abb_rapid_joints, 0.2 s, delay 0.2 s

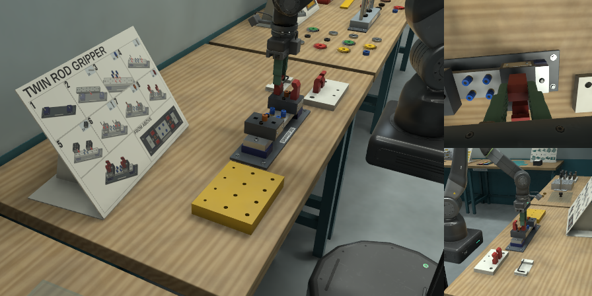R joints -24 26 105 0 48 23, 436 96 129, 0 0 -100, 1 -100 0, 25. Torso joints 501. Base. Camera 53 1173 616, 39 -75 -53, -88 -47 1
MoveAbsJ [-23.9,26.2,105.3,0.1,48.4,23.2], vmax, fine, tool0;
g_MoveTo 24.9;
Set_torso [500.8];
Set_base [0.0,0.0,0.0];

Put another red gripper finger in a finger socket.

MoveAbsJ [-24.0,28.0,106.0,0.1,46.0,23.3], vmax, fine, tool0;
g_MoveTo 0.0;
Set_base [0.0,-0.2,0.0];
